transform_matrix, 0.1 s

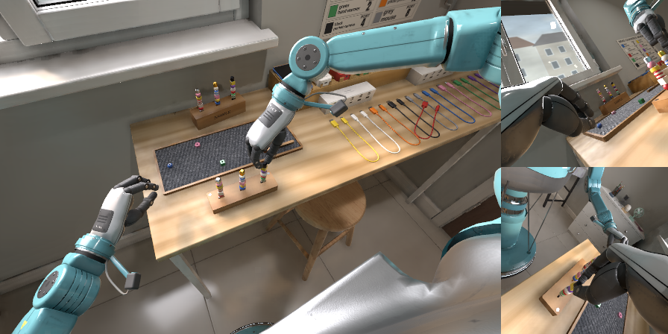R 440 -224 102, 0 0 -100, -11 99 0, 0, tips 15 37 124, 16 59 125, 7 44 63. L 519 22 55, 50 -64 -59, -54 30 -79, 2, tips 15 -38 124, 21 -55 125, 4 -56 125. Base. Camera 166 -36 523, 52 -29 -80, -49 -87 0
right matrix: -0.994 -0.105 -0.003 0.440 -0.105 0.994 0.002 -0.224 0.003 0.002 -1.000 0.102; gripper: 0.000; thumb: 0.015 0.037 0.124; index: 0.016 0.059 0.125; middle: 0.007 0.044 0.063
left matrix: -0.680 -0.541 0.495 0.519 -0.706 0.302 -0.640 0.022 0.197 -0.785 -0.587 0.055; gripper: 0.002; thumb: 0.015 -0.038 0.124; index: 0.021 -0.055 0.125; middle: 0.004 -0.056 0.125
base: 0.000 0.000 0.000

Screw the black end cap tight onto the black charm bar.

right matrix: -0.998 0.065 0.000 0.440 0.065 0.998 0.007 -0.225 0.001 0.007 -1.000 0.102; thumb: 0.016 0.045 0.122; index: 0.017 0.053 0.123
left matrix: -0.680 -0.541 0.495 0.519 -0.707 0.302 -0.640 0.021 0.197 -0.785 -0.587 0.055; index: 0.021 -0.056 0.125
